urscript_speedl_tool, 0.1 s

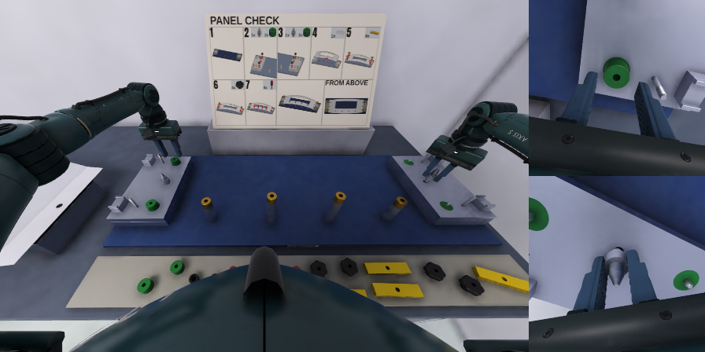R 555 415 409, 0 100 -1, -62 1 78, 22. L -338 404 510, 1 100 1, -100 1 0, 42. Base. Head 0 46. Camera 494, 0 72 70, 100 0 0

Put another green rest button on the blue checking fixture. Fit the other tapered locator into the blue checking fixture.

speedl(in_tool([-0.003, -0.001, 0.024, 0.00, 0.00, 0.00]), a=5) # right
rq_move(255) # right
speedl(in_tool([0.000, 0.000, 0.000, 0.00, 0.00, 0.00]), a=5) # left
rq_move(158) # left
set_base([0.000, 0.000, 0.00])
set_head([0.00, 0.00])
